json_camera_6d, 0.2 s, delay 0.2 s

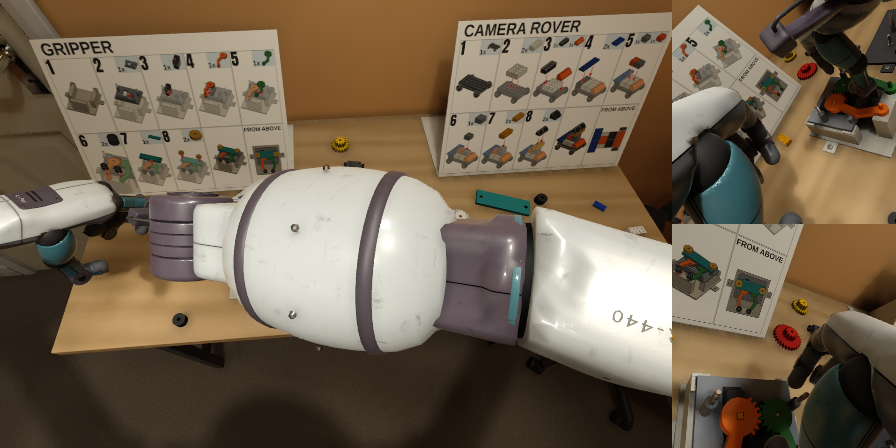R -115 17 591, 1 48 88, 43 -79 43, 33, tips 23 21 139, 24 94 139, 9 54 86. L -322 36 496, -1 49 87, -55 73 -41, 34, tips 23 -20 139, 23 -96 141, 9 -55 93. Base. Camera 601, 0 -49 -87
{"right": {"position": [-0.115, 0.017, 0.591], "rotation": [-0.901, -0.377, 0.216, 0.434, -0.794, 0.427], "gripper": 0.033, "thumb": [0.023, 0.021, 0.139], "index": [0.024, 0.094, 0.139], "middle": [0.009, 0.054, 0.086]}, "left": {"position": [-0.322, 0.036, 0.496], "rotation": [0.833, 0.487, -0.263, -0.553, 0.725, -0.409], "gripper": 0.034, "thumb": [0.023, -0.020, 0.139], "index": [0.023, -0.096, 0.141], "middle": [0.009, -0.055, 0.093]}, "base": [0.000, 0.000, 0.000]}

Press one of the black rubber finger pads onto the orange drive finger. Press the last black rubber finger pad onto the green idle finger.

{"right": {"position": [-0.079, -0.007, 0.562], "rotation": [-0.915, -0.348, 0.204, 0.403, -0.805, 0.436], "gripper": 0.035, "thumb": [0.022, 0.020, 0.140], "index": [0.023, 0.096, 0.141], "middle": [0.009, 0.055, 0.092]}, "left": {"position": [-0.318, 0.043, 0.495], "rotation": [0.869, 0.436, -0.235, -0.495, 0.757, -0.426], "gripper": 0.035, "thumb": [0.023, -0.020, 0.139], "index": [0.024, -0.096, 0.140], "middle": [0.009, -0.055, 0.092]}, "base": [0.000, 0.000, 0.000]}
